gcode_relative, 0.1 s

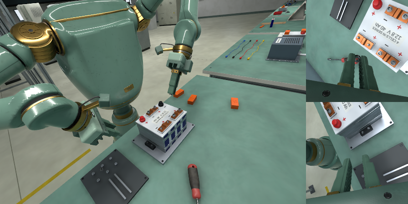R 343 -224 203, -10 53 -84, 92 -27 -28, 20. L 416 3 248, 4 -59 -81, -23 78 -58, 10. Base. Camera 680 -335 504, -61 55 -57, 73 66 -15

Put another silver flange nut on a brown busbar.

T1 G91 G1 X-3.6 Y-7.0 Z-5.0 A-2.9 B-1.7 C3.3 S20.3
T2 G91 G1 X0.2 Y-1.0 Z-2.2 A2.7 B2.3 C3.2 S8.1
